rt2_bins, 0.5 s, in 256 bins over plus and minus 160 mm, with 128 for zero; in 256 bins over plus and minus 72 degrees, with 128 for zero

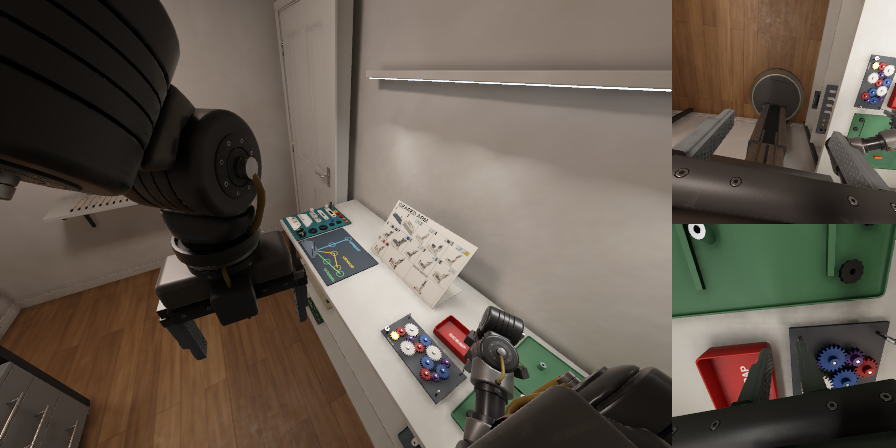R 268 -538 65, 1 0 -100, -27 96 0, 28. L 316 -1 537, 0 0 -100, 0 -100 0, 110. Base. Head -23 34. Camera 132 -35 800, 76 -32 -57, -39 -92 0

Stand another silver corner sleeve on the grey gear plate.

0 58 76 126 128 128 128 191 128 128 128 128 128 128 0 128 128 128 128 128
